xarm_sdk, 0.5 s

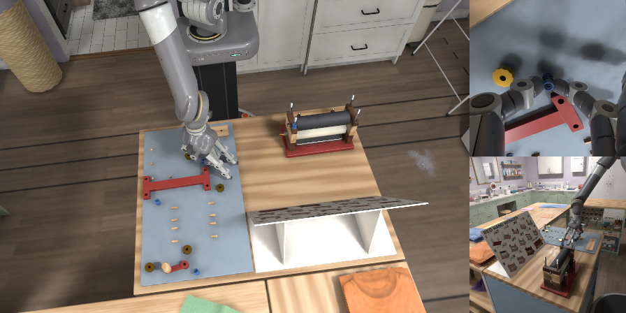R 492 -71 36, 0 0 -100, 50 87 0, 8, tips 0 -17 174, 30 105 172, 0 15 176, -30 108 169. Base. Camera 1158 -5 1055, -54 4 -84, 13 99 -4
arm.set_servo_cartesian([492.3, -70.6, 35.5, -179.8, 0.1, 150.2])
arm.set_gripper_position(46)
arm.move_thumb(0.0, -16.8, 174.2)
arm.move_index(30.3, 105.2, 172.0)
arm.move_middle(0.0, 14.8, 176.1)
arm.move_ring(-30.3, 108.1, 169.1)
base.move(0.0, 0.0, 0.0)

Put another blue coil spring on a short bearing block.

arm.set_servo_cartesian([491.3, -68.9, 64.1, -179.9, 0.1, 150.2])
arm.set_gripper_position(0)
arm.move_thumb(0.0, 3.7, 164.8)
arm.move_index(30.3, 108.2, 170.0)
arm.move_middle(0.0, -15.8, 160.8)
arm.move_ring(-30.3, 96.5, 176.1)
